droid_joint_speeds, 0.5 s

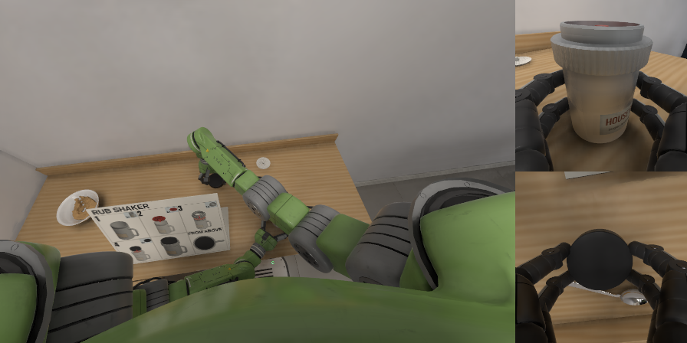R joints -37 28 28 37 143 119 94, 498 132 89, -8 1 -100, 12 99 0, 62, tips 19 -40 146, 18 38 147, -18 37 146, -18 -40 146. L joints -79 -37 32 62 43 49 33, 289 -136 50, 70 -71 -9, -71 -70 0, 68, tips 19 41 146, 18 -43 146, -18 -43 146, -18 41 146. Torso joints 847. Base. Head -8 60. Camera 99 -8 817, 49 -7 -87, -14 -99 0

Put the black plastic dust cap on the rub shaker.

[0.18, -0.61, 0.63, 0.16, -0.25, 0.33, -0.73, 0.62, 0.000, 0.000, 0.000, 0.000, 0.000, 0.000, 0.000, 0.000, 0.000, 0.000, 0.000, 0.000, 0.00, 0.00, 0.00, 0.00, 0.00, 0.00, 0.00, 0.58, 0.000, 0.000, 0.000, 0.000, 0.000, 0.000, 0.000, 0.000, 0.000, 0.000, 0.000, 0.000, 0.000, 0.000, 0.000, 0.000, 0.00, 0.00]
